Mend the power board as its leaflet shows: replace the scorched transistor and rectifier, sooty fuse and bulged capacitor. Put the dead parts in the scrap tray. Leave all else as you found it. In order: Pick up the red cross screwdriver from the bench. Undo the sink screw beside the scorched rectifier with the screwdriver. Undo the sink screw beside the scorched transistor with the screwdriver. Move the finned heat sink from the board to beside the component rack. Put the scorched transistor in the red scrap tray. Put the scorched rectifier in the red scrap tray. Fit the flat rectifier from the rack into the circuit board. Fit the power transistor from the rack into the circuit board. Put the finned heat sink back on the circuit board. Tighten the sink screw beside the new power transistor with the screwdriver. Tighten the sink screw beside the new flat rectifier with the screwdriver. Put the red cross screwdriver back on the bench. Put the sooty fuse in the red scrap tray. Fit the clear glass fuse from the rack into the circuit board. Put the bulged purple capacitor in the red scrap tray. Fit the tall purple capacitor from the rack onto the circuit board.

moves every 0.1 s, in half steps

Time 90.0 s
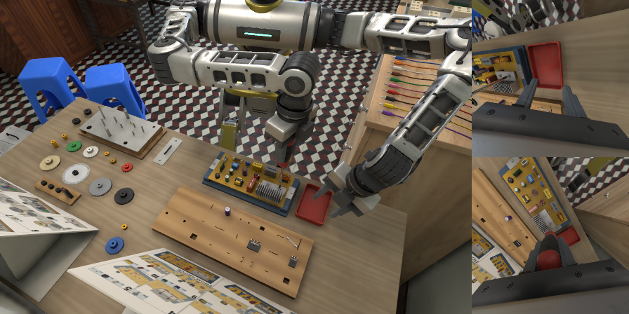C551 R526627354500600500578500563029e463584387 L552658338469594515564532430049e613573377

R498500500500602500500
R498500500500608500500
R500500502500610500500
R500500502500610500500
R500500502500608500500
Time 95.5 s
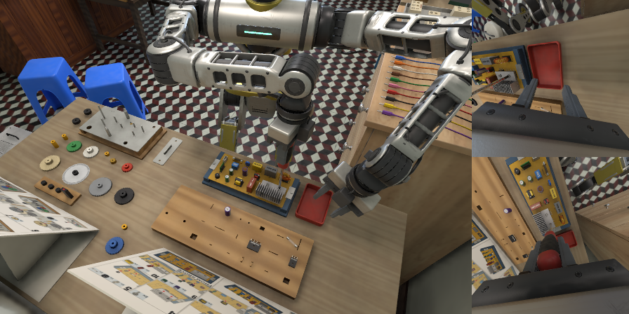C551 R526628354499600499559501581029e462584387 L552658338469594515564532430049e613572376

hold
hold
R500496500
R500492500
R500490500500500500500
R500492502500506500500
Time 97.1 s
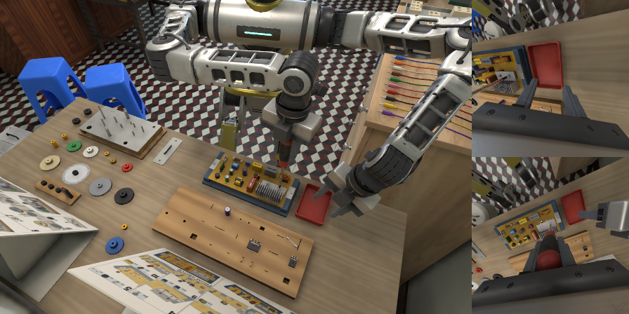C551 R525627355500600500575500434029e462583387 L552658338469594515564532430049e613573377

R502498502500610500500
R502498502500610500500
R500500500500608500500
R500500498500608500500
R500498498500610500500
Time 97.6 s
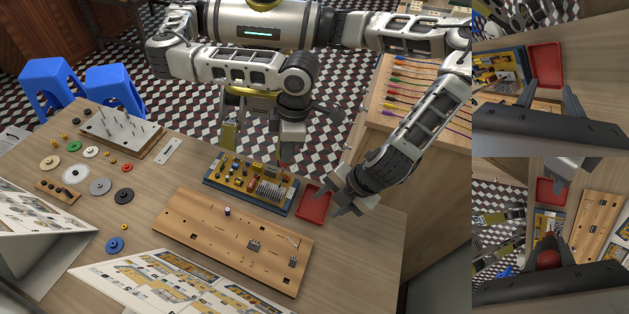C551 R525626355500600500483500401029e462581388 L552658338469594515564532430049e613573377

R502498500500610500500
R502500502500610500500
R500500502500610500500
R500500500500610500500e500502500
R500500498500608500500
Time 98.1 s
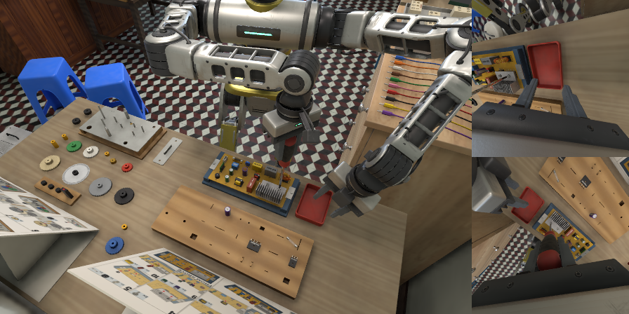C551 R526626355500600500407500464029e462580388 L552658338469594515564532430049e613573377

R500500500500608500500
R500500500500608500500
R500500500500598500500
R500500500500582500500
R500504500500550500500
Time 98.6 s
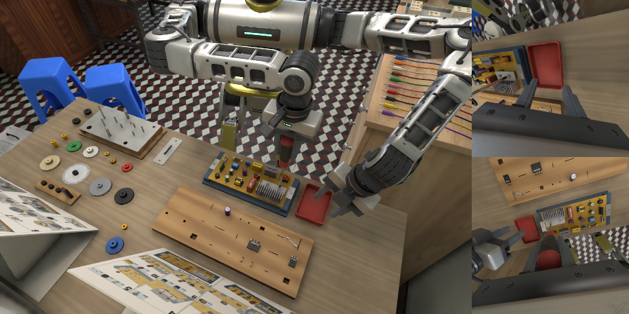C551 R526627355500600500415500552029e462579388 L552658338469594515564532430049e613573377

R498506500
R500508500
R500508500
R500506500
hold
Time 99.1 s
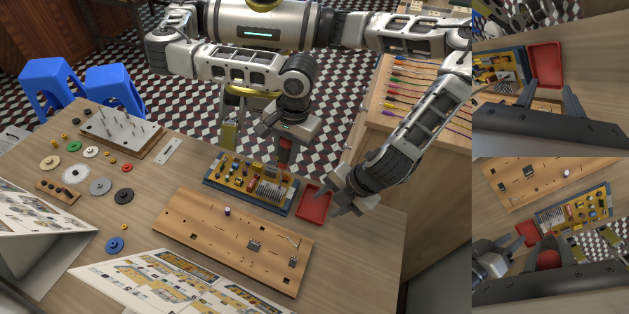C551 R526628355500600499419501559029e462579388 L552658339469594515564532430049e613573377

hold
R502502500502466500500
R502502500502430500500
R502502502500408500500
R500502502500396500500
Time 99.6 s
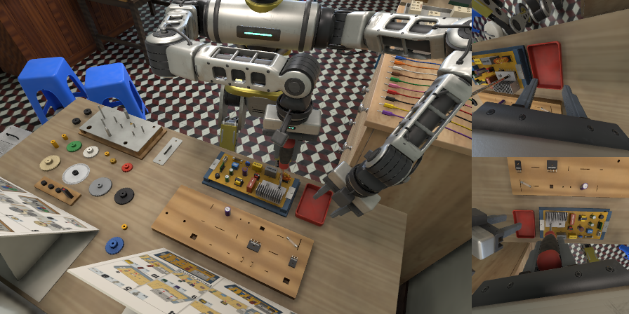C551 R526628355500600499401500511029e462580388 L552658339469594515564532430049e613573377

R500502500500390500500
R500502500502388500500
R500502500502388498500
R500502500500390498500
R500502500500390498500
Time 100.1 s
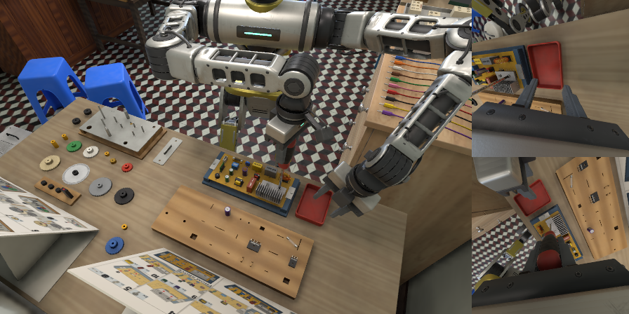C551 R526628355500600500439500420029e462582388 L552658339469594515564532430049e613573377

R500504500500390500500
R500502500500390500500
R500502500500388498500
R500502500502388498500
R500502500500390500500
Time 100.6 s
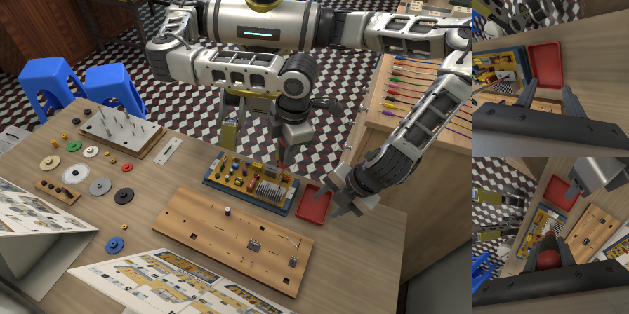C551 R525628355500600500537500407029e462583387 L552658338469594515564532430049e613573377

R500502500500390500500
R500502500502390500500
R500502500502390500500
R500502500500390500500
R500502500502390500500
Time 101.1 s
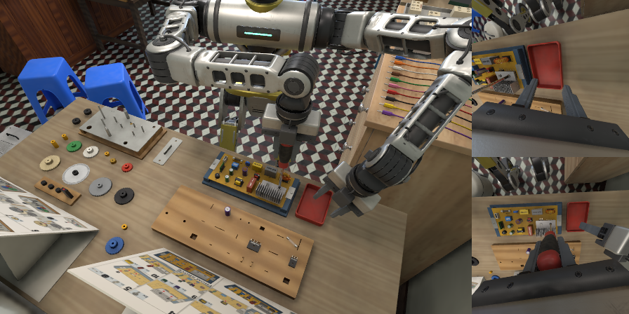C551 R525628355500600500599500483029e462584387 L552658339469594515564532430049e613573377

R500502500502390500500
R500502500502390500500
R500502500500392500500
R502502500500402500500
R502504500502418500500
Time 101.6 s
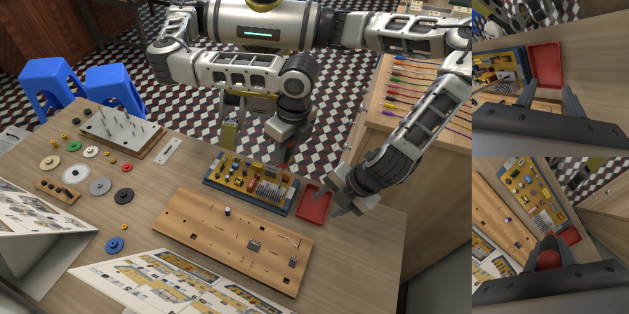C551 R525628354500600500575501566029e462584387 L552658339469594515564532430049e613573377

R502504500502452500500
R500504502500482498500
hold
R500504500
R502502500502502500500
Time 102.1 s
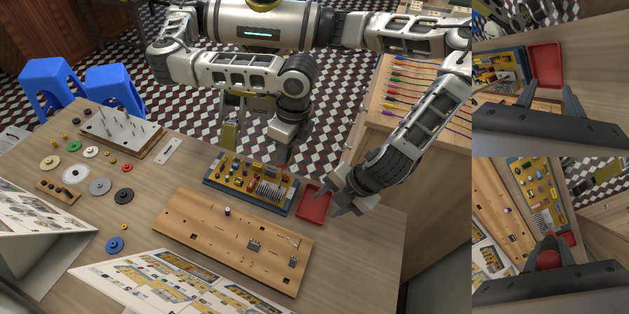C551 R525628354500600500559500581029e462584387 L552658339469594515564532430049e613573377

R502500500
R500496500
R500492500
R500490500500506498500
R500494500500534500500
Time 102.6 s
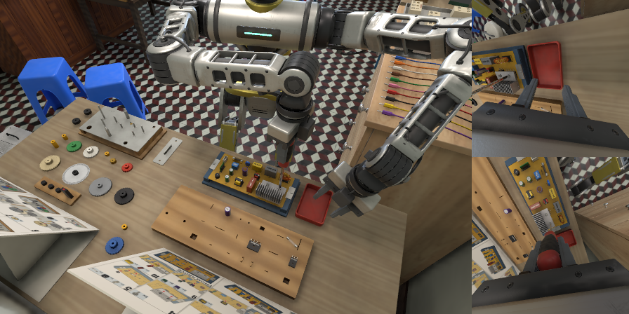C551 R526627354500600500560500580029e462584387 L552658338469594515564532430049e613573377

R500498500500566500500
R500500500500590500500
R498500500500604500500
R498500500500608500500
R500500500500610500500
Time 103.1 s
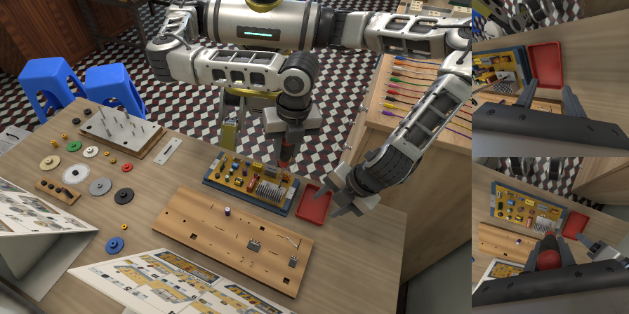C551 R525627354500600500600500500029e462583387 L552658338469594515564532430049e613573377

R500500502500610500500
R500500502500608500500
R500500500500608500500
R500498500500610500500
R502498500500610500500e500502500
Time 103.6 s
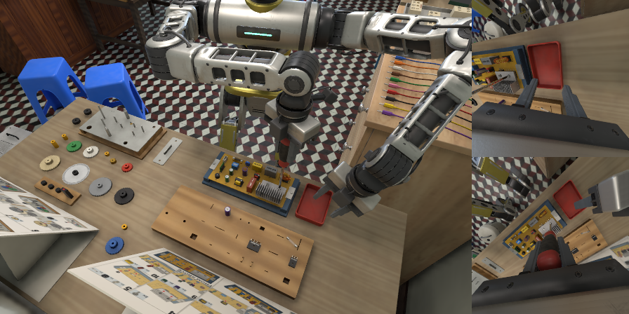C551 R525627355500600500552500414029e462581388 L552658338469594515564532430049e613573377

R500498500500610500500
R500500500500610500500
R500500500500610500500
R500500500500608500500
R500500500500608500500
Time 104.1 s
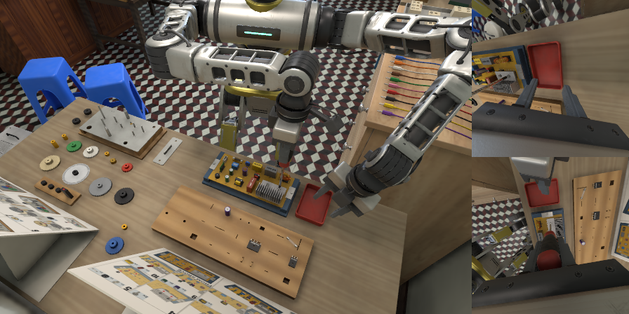C551 R525627354500600500454500411029e462581388 L552658338469594515564532430049e613573377

R500500500500610500500
R502498500500610500500
R502498500500610500500
R500500500500610500500
R500500500500610500500
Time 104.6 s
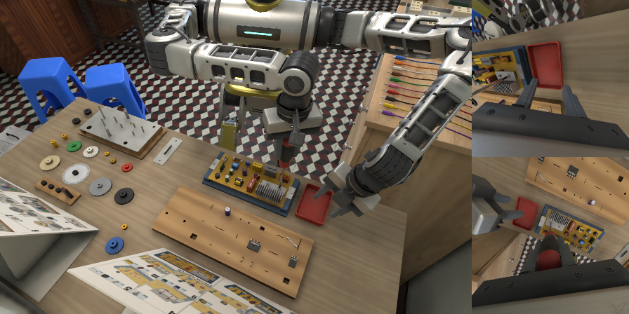C551 R526627354501600500400501494029e462579388 L552658338469594515564532430049e613573377

R500498500500606500500
R500500500500598502500
R500502500500582502500
R500504500500548500500
R500506500500518500500
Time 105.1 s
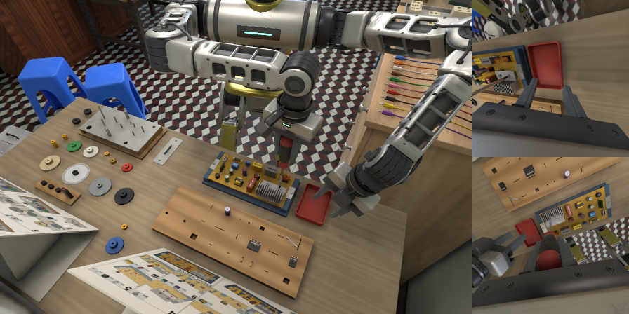C551 R526627354500600500419500559029e462578388 L552658338469594515564532430049e613573377

R500508500
R502508500
hold
hold
hold
R500504500500466498500
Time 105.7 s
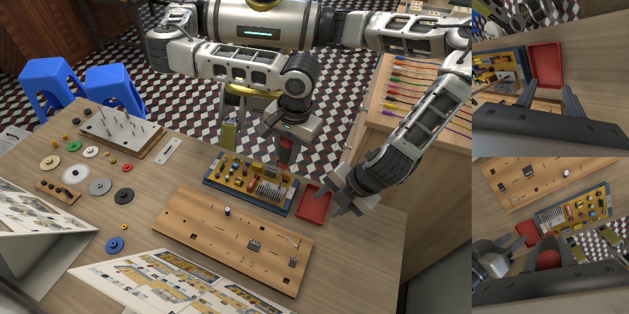C551 R526628354499600500419500559029e462578388 L552658338469594515564532430049e613573377

R500504500500430498500
R500504500500406500500
R500504500500394500500
R500504500500390500500
R498504500500388500500
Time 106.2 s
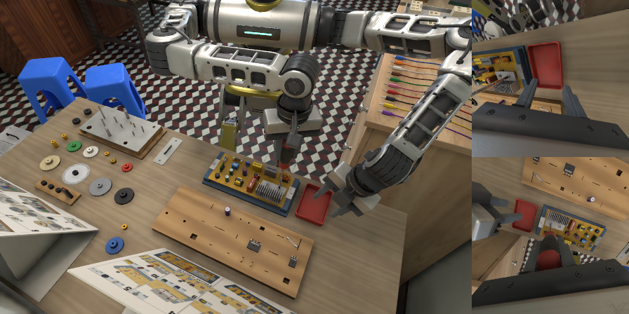C551 R526628355500600500402500480029e462580388 L552658339469594515564532430049e613573377

R500504500500388500500
R500504500500388500500
R500504500500388500500
R498504500500388500500
R498504500502390498500
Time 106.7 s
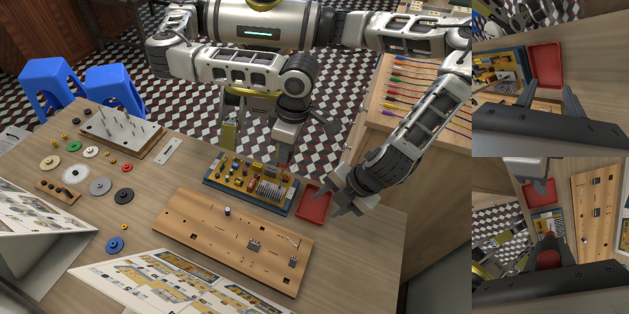C551 R526628355500600500457500410029e462581388 L552658339469594515564532430049e613573377

R500504500502390500500
R500504500500388500500
R500504500500388500500
R500504500500388500500
R500504500500388500500
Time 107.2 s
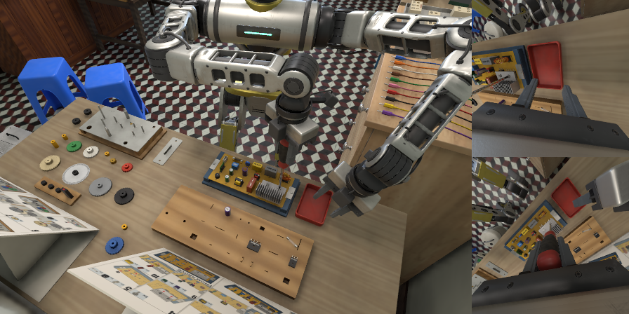C551 R525628355500600500563500422029e462582387 L552658339469594515564532430049e613573377

R500504500502388500500
R500504498502388500500
R500504500500388500500
R500504500500390500500
R500504500502390500500
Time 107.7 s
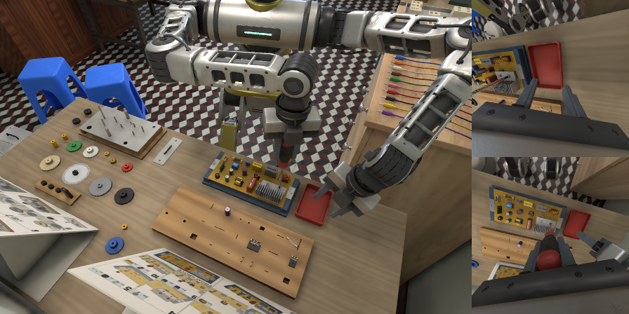C551 R525628354500600500599500513029e462583387 L552658339469594515564532430049e613573377

R502504500502390500500
R502504500500398500500
R502504500500416500500
R500504500500450500500
R500504500500480500500
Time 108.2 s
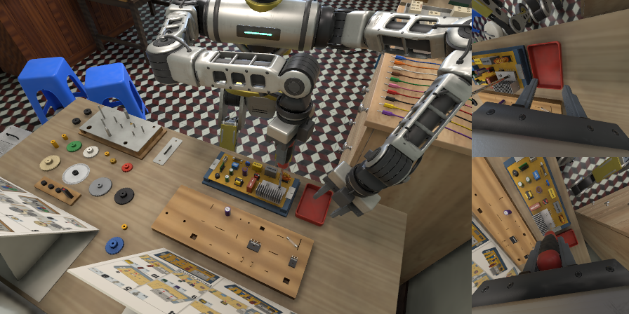C551 R525628354500600500561501579029e462584387 L552658339469594515564532430049e613573377

hold
hold
R500500500
R500496500
R500494500
R500492502500506500500
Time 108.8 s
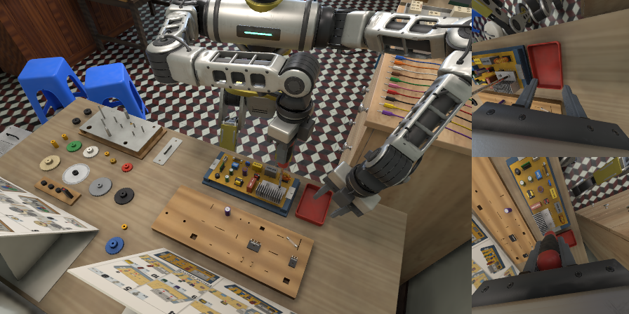C551 R525627354500600500559500580029e462583387 L552658338469594515564532430049e613573377

R500494502500534500500
R500498500500566500500
R498500500500590500500
R498500500500602500500
R498500500500608498500
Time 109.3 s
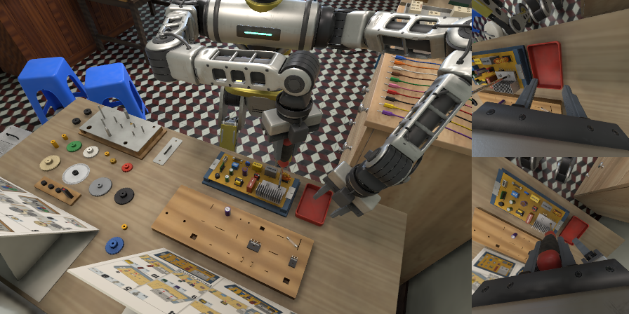C551 R525627355500600500598500520029e462582387 L552658338469594515564532430049e613572377

R500500500500610498500
R500500500500610500500
R502500500500608500500
R502498500500608500500e502502500
R500498502500610500500
